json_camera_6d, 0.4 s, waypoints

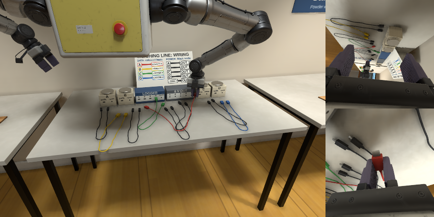R 192 -85 1092, 2 88 47, 95 13 -29, 17. L -571 -219 948, 48 74 47, -15 -46 87, 94. Base. Camera 1270, -2 -88 -47
{"right": {"position": [0.192, -0.085, 1.092], "rotation": [0.317, -0.454, 0.833, 0.948, 0.134, -0.288], "gripper": 0.017}, "left": {"position": [-0.571, -0.219, 0.948], "rotation": [-0.865, 0.489, 0.110, -0.150, -0.462, 0.874], "gripper": 0.094}, "base": [0.000, 0.000, 0.000]}

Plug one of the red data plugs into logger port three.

{"right": {"position": [0.043, -0.079, 1.043], "rotation": [0.111, -0.464, 0.879, 0.994, 0.037, -0.106], "gripper": 0.000}, "left": {"position": [-0.571, -0.219, 0.948], "rotation": [-0.865, 0.489, 0.110, -0.150, -0.462, 0.874], "gripper": 0.094}, "base": [0.000, 0.000, 0.000]}
